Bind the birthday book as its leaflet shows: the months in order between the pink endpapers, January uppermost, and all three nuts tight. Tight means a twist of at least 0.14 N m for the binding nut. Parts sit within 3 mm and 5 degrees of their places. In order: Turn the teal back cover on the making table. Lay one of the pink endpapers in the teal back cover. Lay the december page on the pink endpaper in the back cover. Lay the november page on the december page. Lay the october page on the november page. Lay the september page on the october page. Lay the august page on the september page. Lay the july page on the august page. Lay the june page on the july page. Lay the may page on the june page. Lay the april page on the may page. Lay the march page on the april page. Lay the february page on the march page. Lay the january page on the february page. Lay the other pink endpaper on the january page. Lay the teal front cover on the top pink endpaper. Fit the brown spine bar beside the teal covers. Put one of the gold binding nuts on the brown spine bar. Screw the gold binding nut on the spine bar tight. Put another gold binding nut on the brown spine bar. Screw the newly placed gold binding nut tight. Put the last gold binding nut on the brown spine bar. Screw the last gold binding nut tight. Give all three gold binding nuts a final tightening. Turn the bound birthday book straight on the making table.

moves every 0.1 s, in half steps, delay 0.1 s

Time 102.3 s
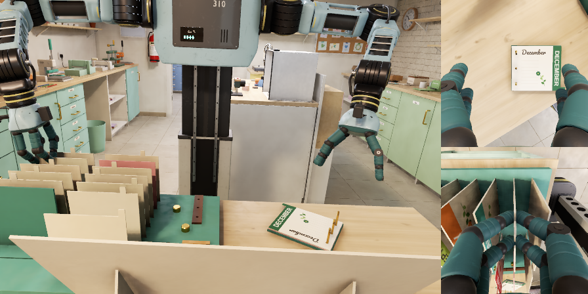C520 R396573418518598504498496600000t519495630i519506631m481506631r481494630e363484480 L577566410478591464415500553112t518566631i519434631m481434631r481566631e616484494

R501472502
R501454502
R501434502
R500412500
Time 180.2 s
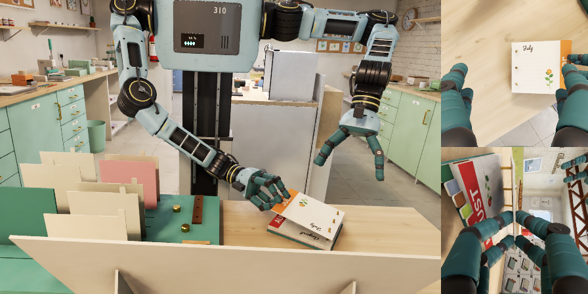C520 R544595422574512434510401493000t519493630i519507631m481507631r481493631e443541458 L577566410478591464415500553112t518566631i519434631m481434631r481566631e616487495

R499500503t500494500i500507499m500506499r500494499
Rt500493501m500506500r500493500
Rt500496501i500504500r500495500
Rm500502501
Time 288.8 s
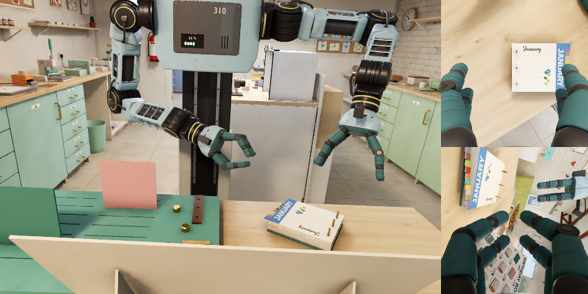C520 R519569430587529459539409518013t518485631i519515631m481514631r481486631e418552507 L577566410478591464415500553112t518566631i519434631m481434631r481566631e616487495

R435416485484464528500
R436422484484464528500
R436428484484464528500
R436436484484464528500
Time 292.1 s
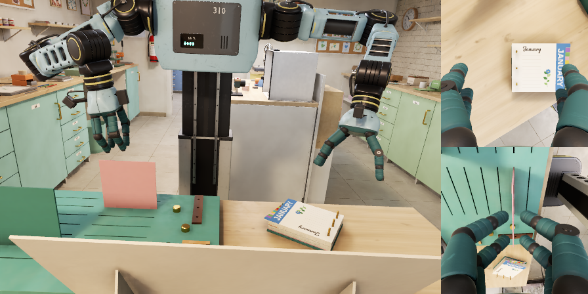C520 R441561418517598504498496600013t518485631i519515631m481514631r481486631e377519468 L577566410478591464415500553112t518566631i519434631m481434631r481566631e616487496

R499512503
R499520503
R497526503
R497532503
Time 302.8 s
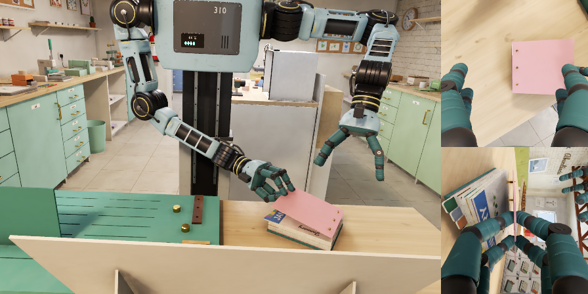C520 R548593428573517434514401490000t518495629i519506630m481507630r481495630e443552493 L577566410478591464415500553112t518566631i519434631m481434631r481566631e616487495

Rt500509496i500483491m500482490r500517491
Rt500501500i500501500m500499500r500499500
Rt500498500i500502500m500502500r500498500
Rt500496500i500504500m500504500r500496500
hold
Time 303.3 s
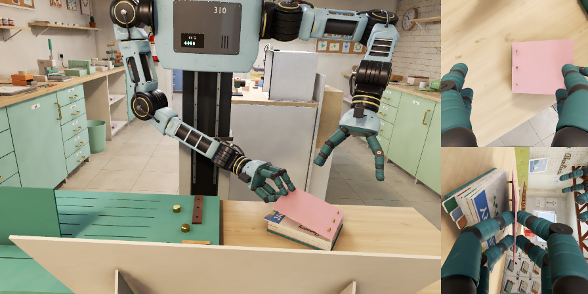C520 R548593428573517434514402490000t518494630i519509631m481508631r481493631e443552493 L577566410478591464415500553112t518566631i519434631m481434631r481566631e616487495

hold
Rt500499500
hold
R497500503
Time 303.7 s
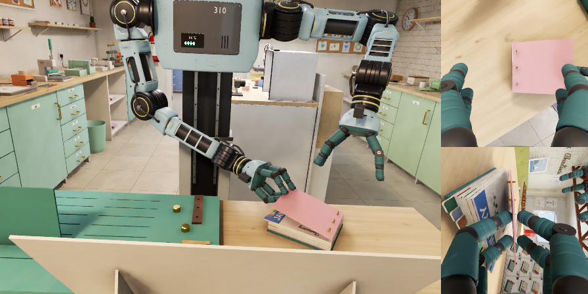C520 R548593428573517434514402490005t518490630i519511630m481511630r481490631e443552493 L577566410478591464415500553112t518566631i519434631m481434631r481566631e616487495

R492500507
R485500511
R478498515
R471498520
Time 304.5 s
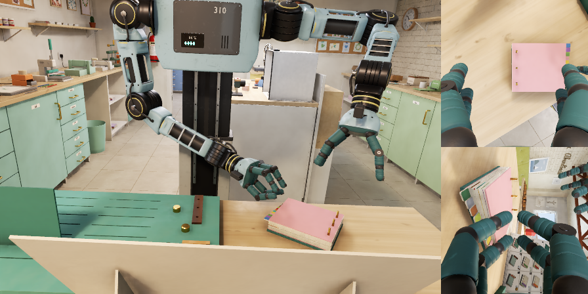C520 R542593432573517434515402490005t518490630i519511630m481511630r481490631e437553498 L577566410478591464415500553112t518566631i519434631m481434631r481566631e616487495

R466482511t500497501i500502500m500502500r500497500
hold
hold
R498498501
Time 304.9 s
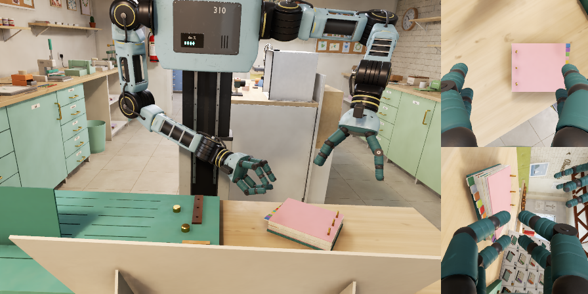C520 R536591434575518436517402492008t518488630i519512631m481512630r481487631e430554502 L577566410478591464415500553112t518566631i519434631m481434631r481566631e616487495

hold
R496494499499498503500t500497500i500503500m500503500r500497500
R481472491494488508500
R463444482490478516500
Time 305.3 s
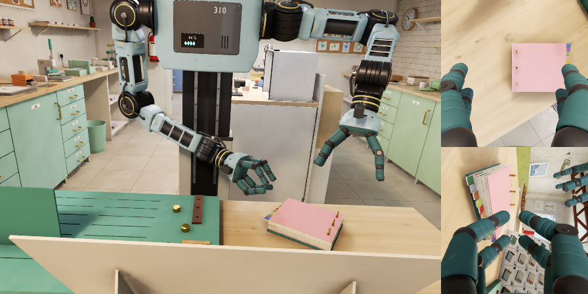C520 R535590434575518437518402493011t518486631i519514631m481514630r481486631e430554502 L577566410478591464415500553112t518566631i519434631m481434631r481566631e616487495

R446426475486470523500
R435420474484468528500
R428422472482466531500e503494529
R428422470482466531500
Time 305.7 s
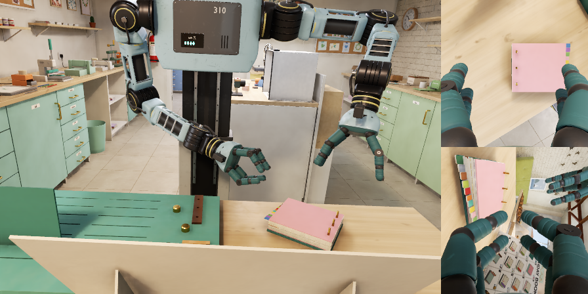C520 R530582431581522445527404501015t518484631i519516631m481516631r481484631e434551515 L577566410478591464415500553112t518566631i519434631m481434631r481566631e616487495

R430418470482466531500
R432416471484466530500
R434416470484466528500
R434416470484466528500
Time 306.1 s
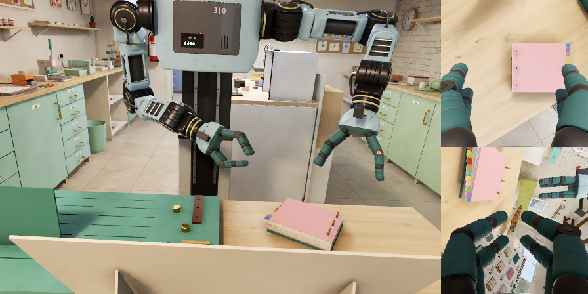C520 R517567426586533461543412519016t518484631i519516631m481516631r481484631e429552512 L577566410478591464415500553112t518566631i519434631m481434631r481566631e616487495

R430420470484464528500
R422428466482464529500
R416438465482464529500
R410448465484464528500
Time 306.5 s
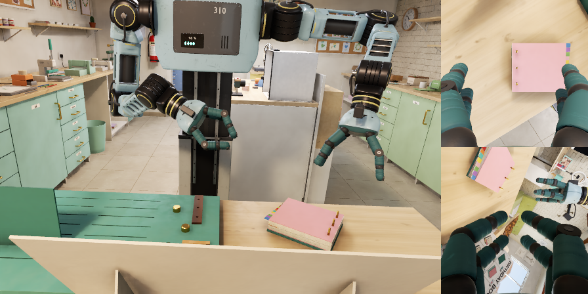C520 R506555421586544474551422536016t518484631i519516631m481516631r481484631e420553497 L577566410478591464415500553112t518566631i519434631m481434631r481566631e616487495

R405456463484464530500
R398464461484464530500
R390474457484464530500
R385484454484464528500
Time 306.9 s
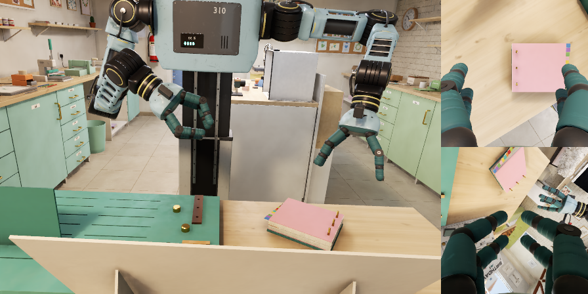C520 R493548416582555484554434552016t518484631i519516631m481516631r481484631e410549482 L577566410478591464415500553112t518566631i519434631m481434631r481566631e616487496

R378492452484464528500
R376496451484464528500
R373496449484464530500
R376496451484464530500
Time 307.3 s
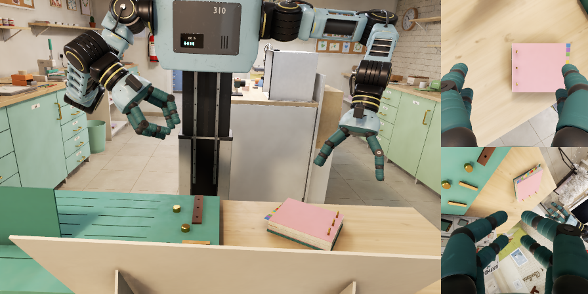C520 R471547407573569496551450570016t518484631i519516631m481516631r481484631e400542471 L577566410478591464415500553112t518566631i519434631m481434631r481566631e616487496

R376496453484466530500
R377498455484466530500e452436460
R377500455482466531500e445426465
R377502455482466531500e446422469
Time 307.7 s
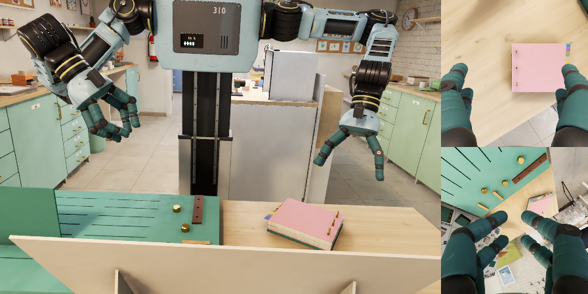C520 R453547400562578502543463582016t518484631i519516631m481516631r481484631e392532463 L577566410478591464415500553112t518566631i519434631m481434631r481566631e616487496

R375500455482466531500
R376500457482466531500e465430475
R378502456482466531500
R383510459482466531500
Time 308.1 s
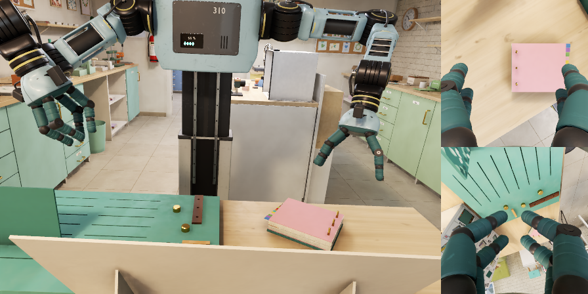C520 R430547391545589505528480594016t518484631i519516631m481516631r481484631e385520459 L577566410478591464415500553112t518566631i519434631m481434631r481566631e616487496

R394526464484468528500
R412542467486470528500
R429552474485472526500
R445554479486476523500
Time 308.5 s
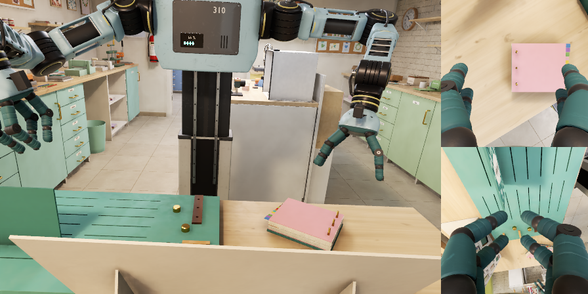C520 R412551384530595504512492599016t518484631i519516631m481516631r481484631e382514456 L577566410478591464415500553112t518566631i519434631m481434631r481566631e616487496

R457550484489482518500
R467542487492486515500
R479528494
R491514497495496506500
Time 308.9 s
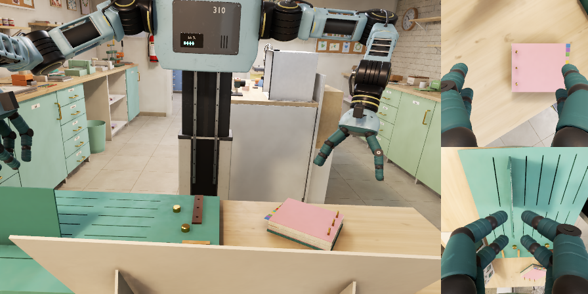C520 R403559381520598502500498600016t518484631i519516631m481516631r481484631e383514455 L577566410478591464415500553112t518566631i519434631m481434631r481566631e616487496

hold
hold
hold
hold
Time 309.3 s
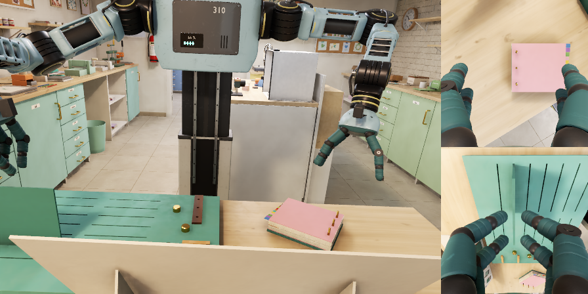C520 R402561380517599500498500600016t518484631i519516631m481516631r481484631e383514456 L577566410478591464415500553112t518566631i519434631m481434631r481566631e616487496

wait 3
R501498504
hold
hold
R501500502
hold
hold
R501504502
R501512502
R501520502
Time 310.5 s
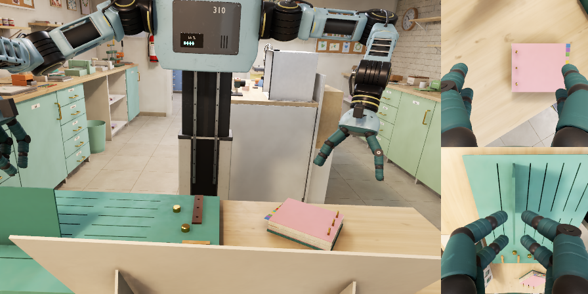C520 R402561380517599500498500600016t518484631i519516631m481516631r481484631e383514456 L577566410478591464415500553112t518566631i519434631m481434631r481566631e616487496

R500528500
R500532500
R498536501
R500534500
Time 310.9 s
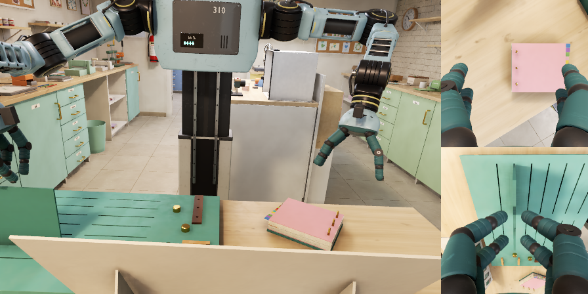C520 R402565380517598500498500600016t518484631i519516631m481516631r481484631e384515456 L577566410478591464415500553112t518566631i519434631m481434631r481566631e616487496

R500530500
R500524500
R499520503
hold
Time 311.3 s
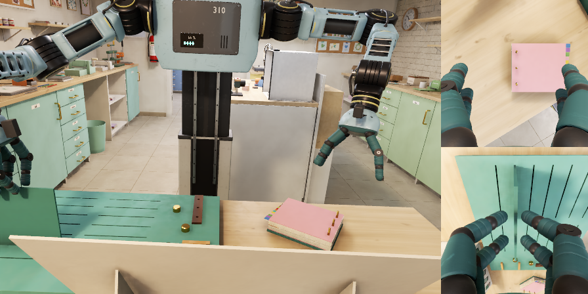C520 R402571379517598500498500600016t518484631i519516631m481516631r481484631e385517455 L577566410478591464415500553112t518566631i519434631m481434631r481566631e616487496

hold
hold
hold
Rt500504500i500496500m500496500r500505500
hold
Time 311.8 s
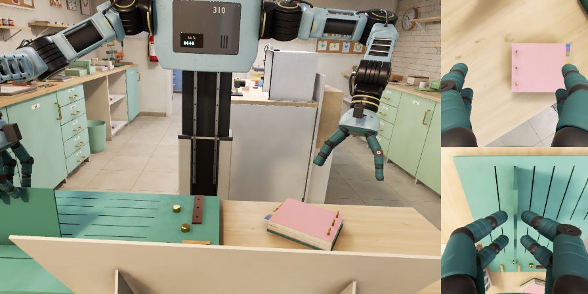C520 R402572379517599500498500600016t518484631i519516631m481516631r481484631e385517456 L577566410478591464415500553112t518566631i519434631m481434631r481566631e616487496

Rt500504500r500505500
Rt500504500i500496500m500496500r500505500
Rt500504500r500505500
Rt500504500i500496500m500496500r500505500
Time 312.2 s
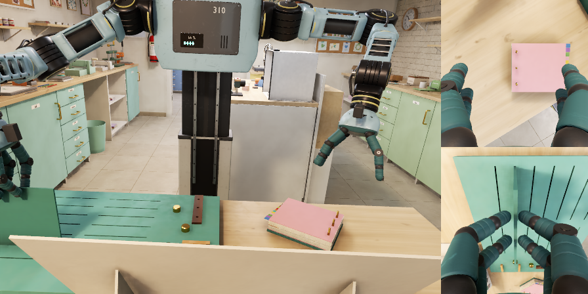C520 R402572379517599500498500600007t518489631i519512631m481512631r481489631e385517456 L577566410478591464415500553112t518566631i519434631m481434631r481566631e616487496

Rt500505500i500496500m500496500r500505500
Rt500503500i500501500m500501500r500501499
Rt500508496i500487494m500488494r500514493
Rt500515491i500474485m500475485r500526484
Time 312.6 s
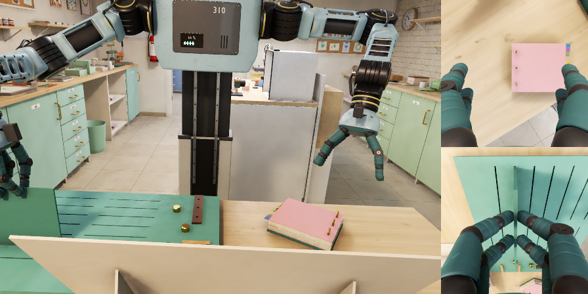C520 R402572379517599500498500600001t518493631i519511631m481511631r481493631e385517456 L577566410478591464415500553112t518566631i519434631m481434631r481566631e616487496

Rt500520486i500466477m500466477r500532477
Ri500468478m500468478
Rt500519488
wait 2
R500478500
R502454499
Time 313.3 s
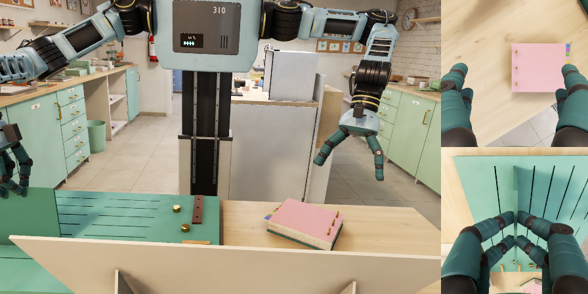C520 R402572379517598500498500600000t518495629i519508630m481508630r481495630e385517456 L577566410478591464415500553112t518566631i519434631m481434631r481566631e616487496

R502424499
R503402501
R503380501
R503364501
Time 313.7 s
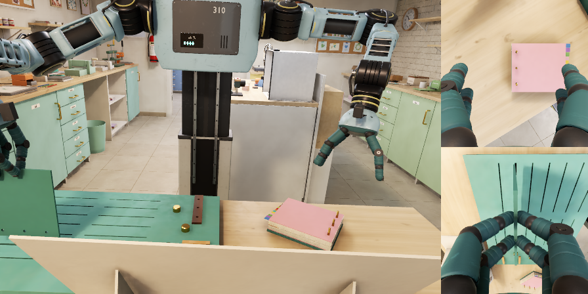C520 R403560379517599500499501600000t518495629i519508630m481508630r481495630e383514455 L577566410478591464415500553112t518566631i519434631m481434631r481566631e616487496

R502356499
R502354499e497432470
R512360505503502495500e492422475
R525372513505508490500e488418483
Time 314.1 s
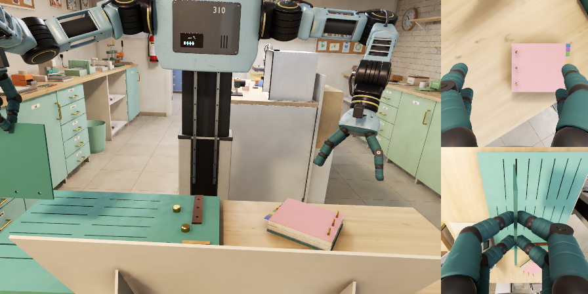C520 R403537378517599499499501600000t518495629i519508630m481508630r481495630e382506452 L577566410478591464415500553112t518566631i519434631m481434631r481566631e616487496

R553408528511518482500e486438496
R578448541515528474500e485464507
R596480547518534469500
R605492549519536467500
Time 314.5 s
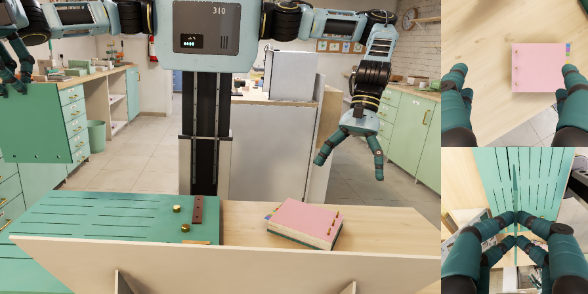C520 R412523383527596502509495599000t518495629i519508630m481508630r481495630e379495451 L577566410478591464415500553112t518566631i519434631m481434631r481566631e616487496

R607498546521536466500
R607498546520534464500
R609498546518536465500
R609500548518536465500t500518490
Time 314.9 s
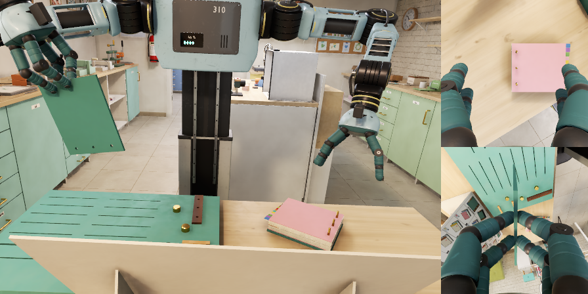C520 R430522390544590505527482595000t518495629i519508630m481508630r481495630e378498453 L577566410478591464415500553112t518566631i519434631m481434631r481566631e616487495

R612506549520536464500
R612512551520536464500
R610516550520536464500
R607520548518536465500
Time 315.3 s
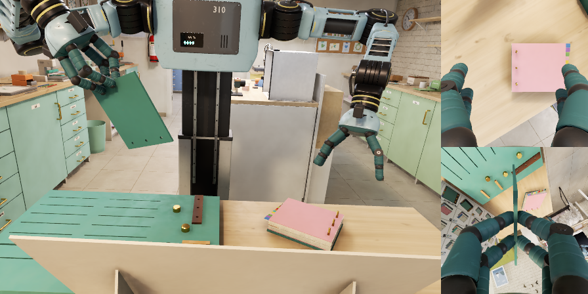C520 R449523398560580503541466585000t518495629i519508630m481508630r481495630e376502457 L577566410478591464415500553112t518566631i519434631m481434631r481566631e616487495

R605528549518536465500
R605534549518536465500
R605540547518536465500
R604542545518536465500
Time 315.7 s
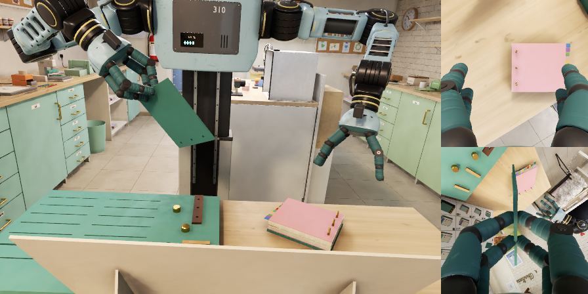C520 R465527404572569498549452573000t518495629i519508630m481508630r481495630e375507461 L577566410478591464415500553112t518566631i519434631m481434631r481566631e616487495

R604544543518536465500
R601548542518536465500
R597554543518536465500
R595560544518536465500e532574523
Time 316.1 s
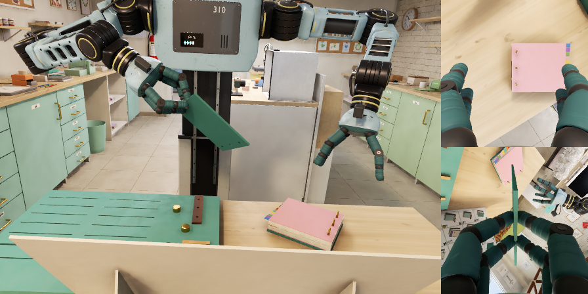C520 R484536412583554487551433554000t518495629i519508630m481508630r481495630e377514464 L577566410478591464415500553112t518566631i519434631m481434631r481566631e616487495

R594564546516536466500
R595566548516536466500
R591570549516538466500
R588574548518538465500e592620601
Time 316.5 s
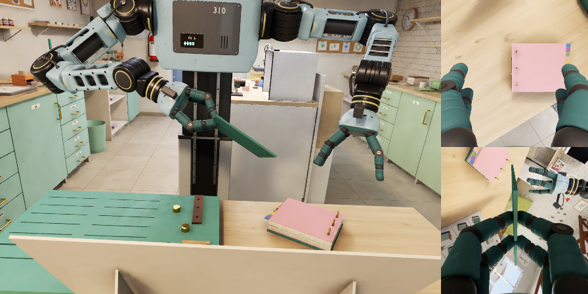C520 R500546418588540474547420536000t518495629i519508630m481508630r481495630e383527468 L577566410478591464415500553112t518566631i519434631m481434631r481566631e616487496

R586576547518538465500e618622637
R586578547516538466500e641608663
R583580545517538467500e653580674
R581582546520538469500e654546664
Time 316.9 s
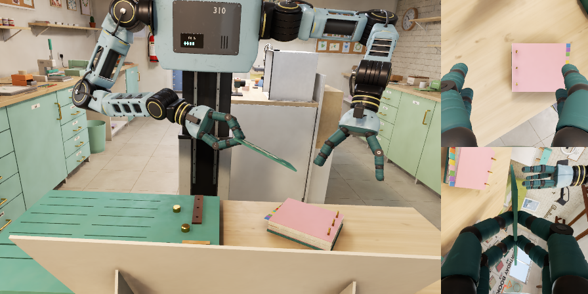C520 R515558425588525459535408519000t518495629i519508630m481508630r481495630e400547487 L577566410478591464415500553112t518566631i519434631m481434631r481566631e616487496

R581584546520538469500e643518638
R583584543520538469500
R588578527516536472500i500469477m500468477
R593568509514530477500
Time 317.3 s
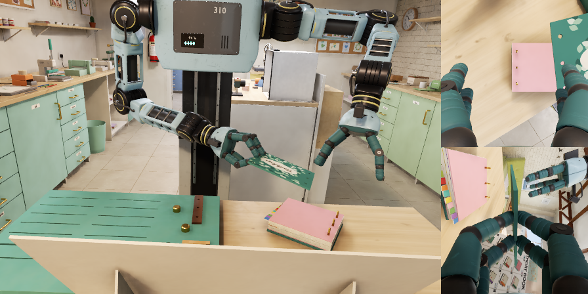C520 R529571431582515444520402503000t518495629i519508630m481508630r481495630e423552509 L577566410478591464415500553112t518566631i519434631m481434631r481566631e616487495

R590550487510522484500
R580538473507514489500
R557534474
R534536481503504497500
